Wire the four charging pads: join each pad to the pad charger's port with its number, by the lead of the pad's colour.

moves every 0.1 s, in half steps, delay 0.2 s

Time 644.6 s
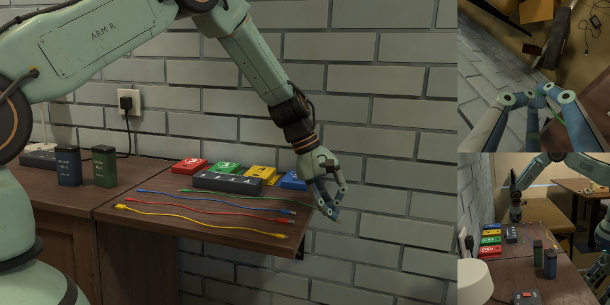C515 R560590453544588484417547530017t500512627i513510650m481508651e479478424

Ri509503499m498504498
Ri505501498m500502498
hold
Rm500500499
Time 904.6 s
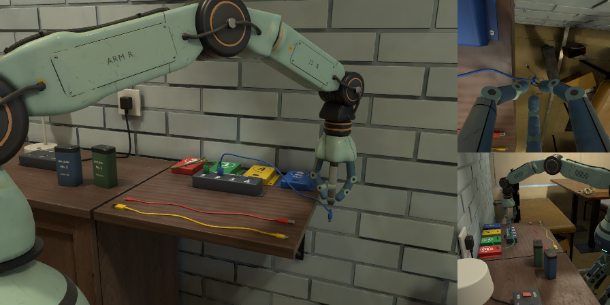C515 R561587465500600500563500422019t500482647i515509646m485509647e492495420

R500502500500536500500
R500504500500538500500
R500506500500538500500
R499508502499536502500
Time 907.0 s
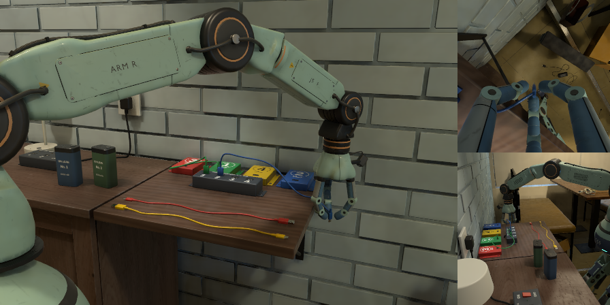C515 R561597465499600500499500400019t500482647i515509646m485509647e493501421

hold
Rt500506500i496498500m504497500
hold
Rt500506500i496498500m505497500
Rt500506500i496498500m505498500
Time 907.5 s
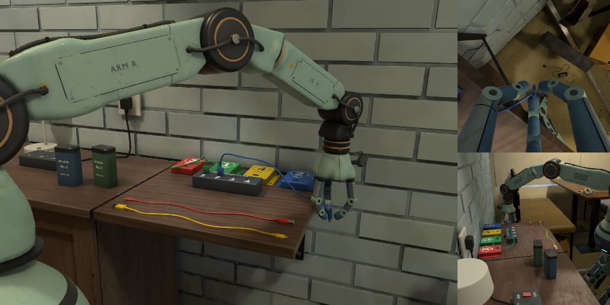C515 R561597465499600500499500400013t500487647i513507646m487507647e493501421

Rt500506500i496498500m505498500
Rt500504500i498499500m503499500
Rt500505497i494496497m506496497
Rt500508496i490494495m510494495
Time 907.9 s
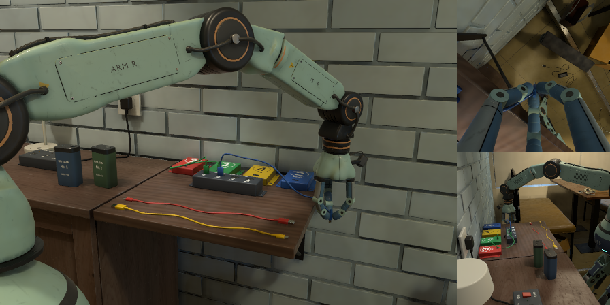C515 R561597465499600500499500400007t500491648i511507648m490506648e493501421

Rt500508496m510494494
hold
hold
hold
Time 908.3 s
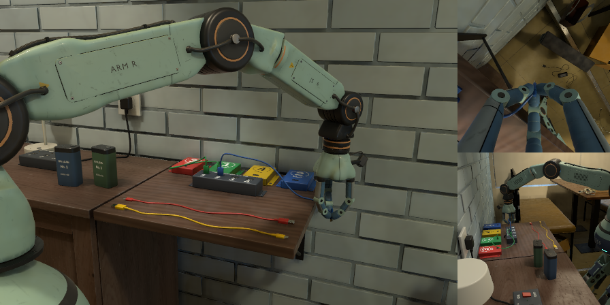C515 R561597465499600500499500400001t500493647i508507647m494504646e493501421

R500498500
R500488500500496500500
R500476500500490500500t500507496i492493495m507495496
R499462502500484500500
R499456502500478500500
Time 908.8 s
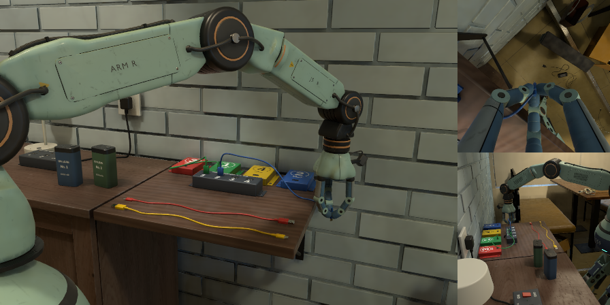C515 R561595465499600500501500400001t500493647i508507647m494504646e493499421

R500458503500474500500
R500468503499472502500
R501472506499470502500
R501476506500468500500
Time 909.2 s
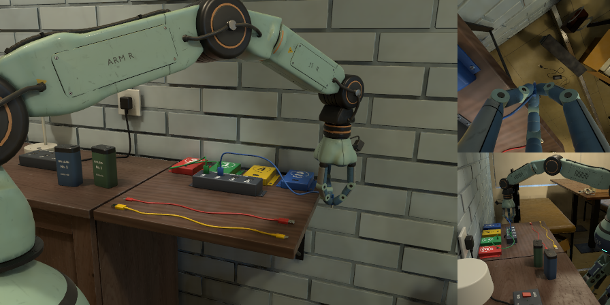C515 R561586465500600500519500402001t500493647i508506646m494503646e492495420

R501476506500466500500
R499480504500466500500
R500482507500466500500
R499484509500468500500
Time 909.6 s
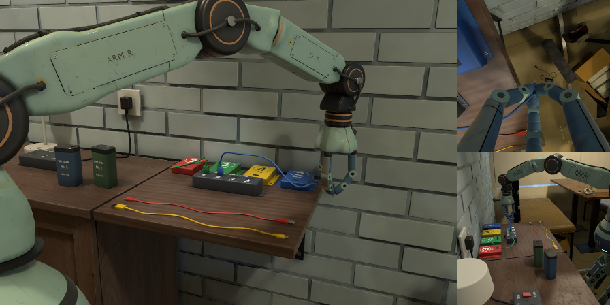C515 R561581466499600500542500409001t500493647i508506646m494503646e491494420

R499486509500468500500
R499488509500468500500
R499490509500468500500
R499490509500466500500
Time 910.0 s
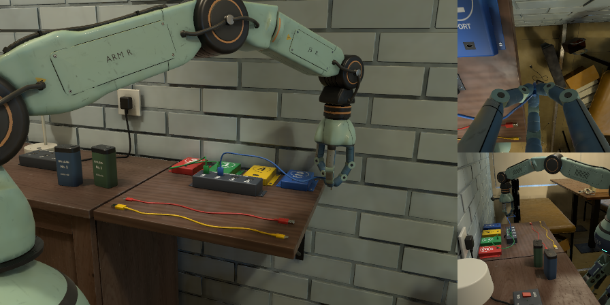C515 R560577468500600499564500423001t500493647i508506646m494503646e491494421

R497492510500466500500
R496494512498468499500
R495494514498468499500
R493492517497466500500
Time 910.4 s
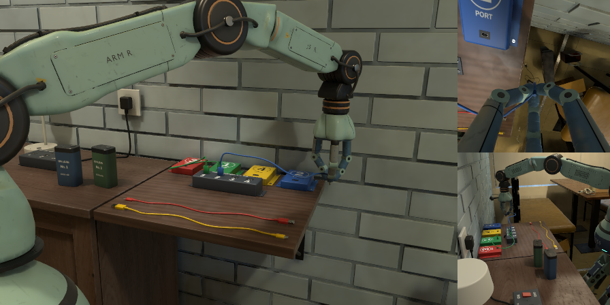C515 R560575470500600499581500442001t500493647i508506646m494503646e490495422

R493494517497466500500
R492494519498468499500
R492494519498468499500
R489496519498468499500
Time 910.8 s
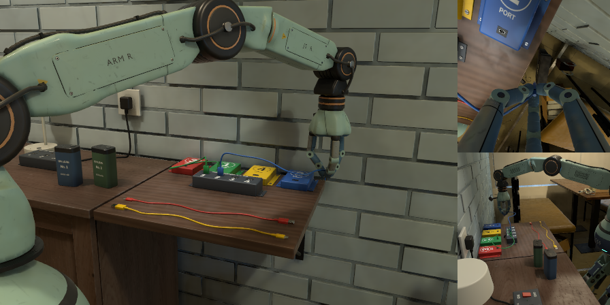C515 R559574474501600498593498464001t500493647i508506646m494503646e489497424

R486498519498468499500
R486496519498468499500
R486496519498466499500
R486496519498466499500
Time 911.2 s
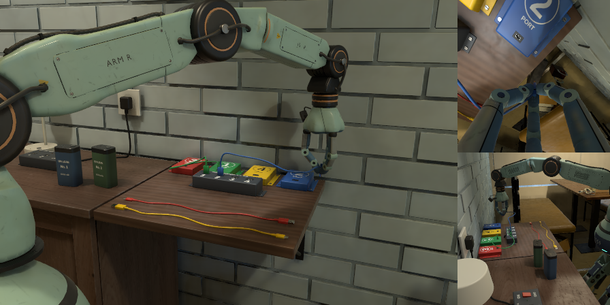C515 R556573478503600497599497489001t500493647i508506646m494503646e487497426

R488496521498468499500
R488498521497468500500
R486498519497466500500
R486500519498468499500
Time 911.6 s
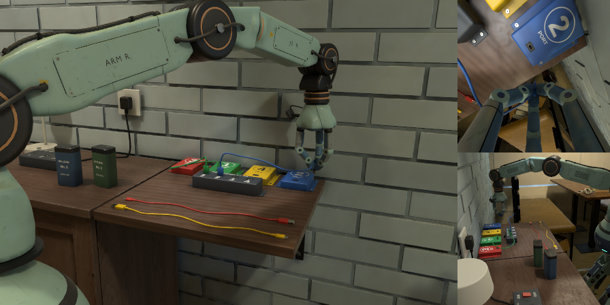C515 R553572483504600496599496514001t500493647i508506646m494503646e486498429

R486502519500468500500
R487506518500468500500
R484510518500468500500
R482514519500466500500
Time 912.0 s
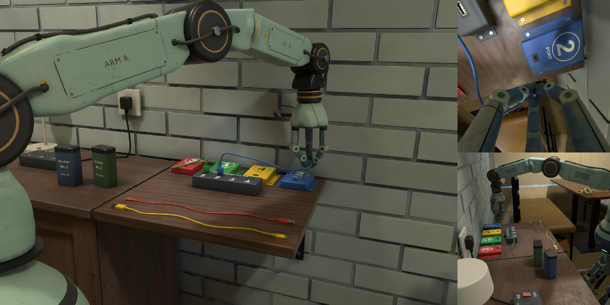C515 R550572487505600496592496539001t500493647i508506646m494503646e484498431

R483516517500470500500
R485516514500474500500
R489512512500478500500
R493508507500486500500
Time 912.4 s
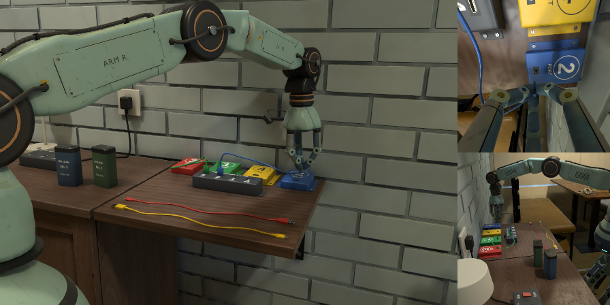C515 R546575491506600497580497559000t500493647i508506646m494503646e482497432

R498506503502494501500
hold
R500500500
hold
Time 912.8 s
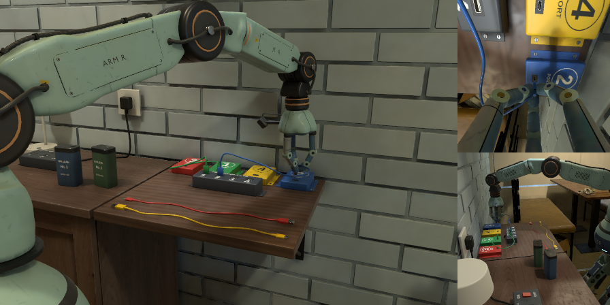C515 R545577492506600499575497567000t500493647i508506646m494503646e481497433

hold
R500504500
R501508498
R501510498
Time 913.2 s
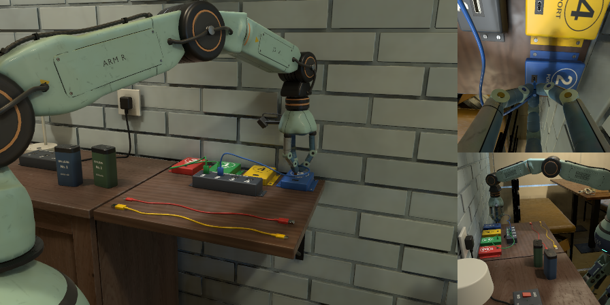C515 R545577492506600499575496566000t500493647i508506646m494503646e481497433

R501510498
R500510500
R500508500
R500504500
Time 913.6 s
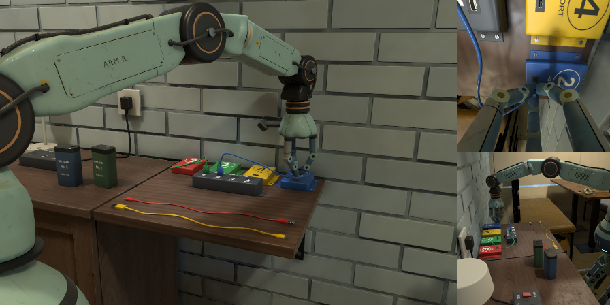C515 R545580492506600499575497566000t500493647i508506646m494503646e482498433

hold
hold
R500502500
R500504500
R500506500
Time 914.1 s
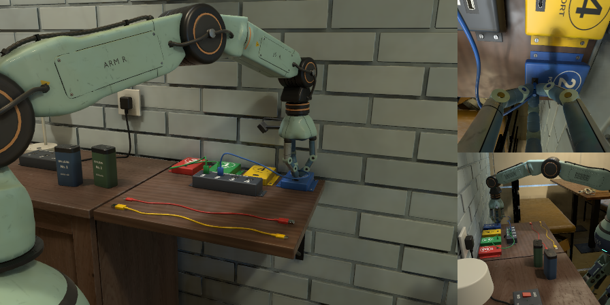C515 R545580492506600499575496566000t500493647i508506646m494503646e482498433

R500506500498498499500
hold
R500506500500500500500
hold
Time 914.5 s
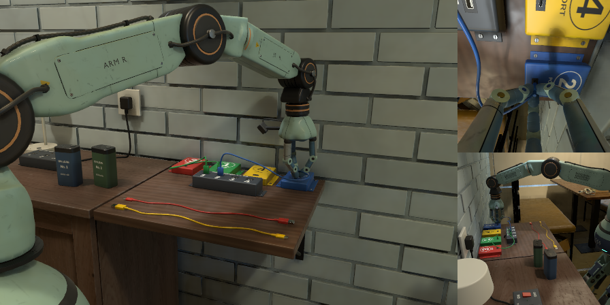C515 R545581492506600498574496567000t500493646i508506646m494503646e481499433

hold
R500504500
R500502500
R500500500
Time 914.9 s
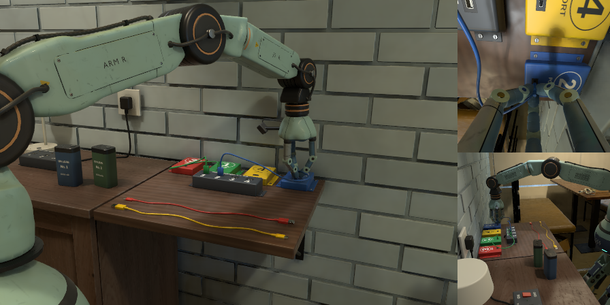C515 R545581492506600499574496567000t500493646i508506646m494503646e481499433

R498500499
hold
hold
R499498502
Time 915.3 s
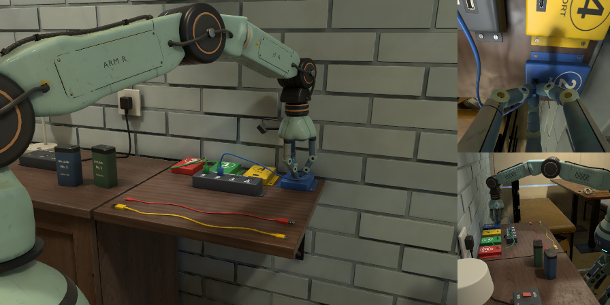C515 R545581492506600499574496567000t500493646i508507646m494503646e481498433

hold
R502498501499498502500
R502498501498496503500
R502500501498496506500
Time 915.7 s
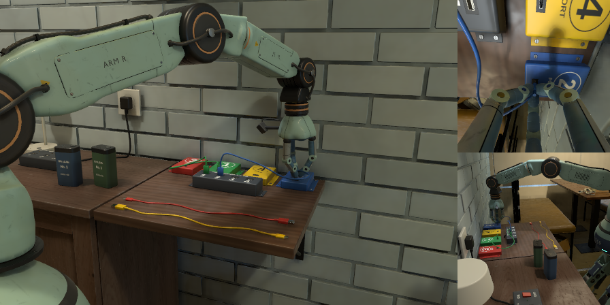C515 R545580492506600498574497567000t500493646i508506646m494503646e482499433

R502500501498496506500
hold
hold
hold
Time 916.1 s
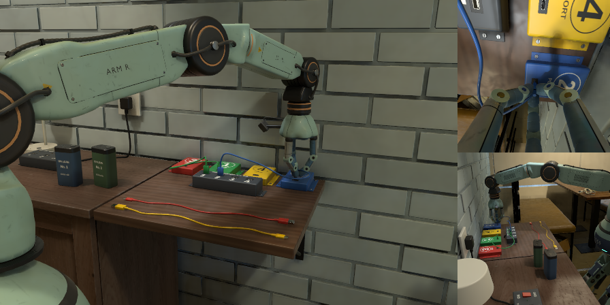C515 R545580492503600497572500569000t500493646i508506646m494503646e483504433

hold
R500502500
hold
R500502500
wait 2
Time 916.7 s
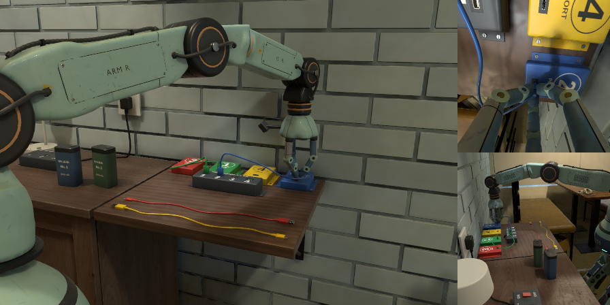C515 R545580492503600497572500569000t500493646i508506646m494503646e483504433

R503502500
hold
hold
hold
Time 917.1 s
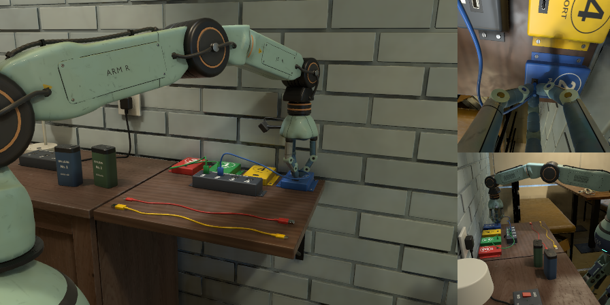C515 R545580492503600497572500569000t500493646i508506646m494503646e483505433

R500500500
R501498498
hold
hold
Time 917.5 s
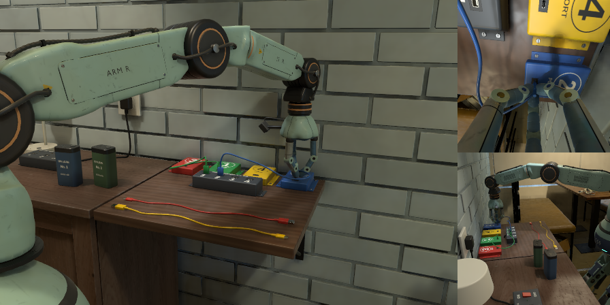C515 R545580492503600497572500569000t500493646i508506646m494503646e483504433

hold
hold
R497502500
hold
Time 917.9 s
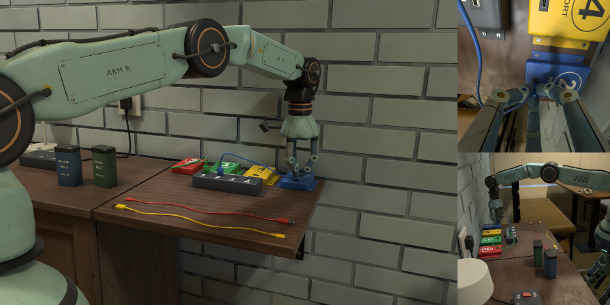C515 R546580492503600497572500569000t500493646i508506646m494503646e483504433

hold
hold
R502502501
hold
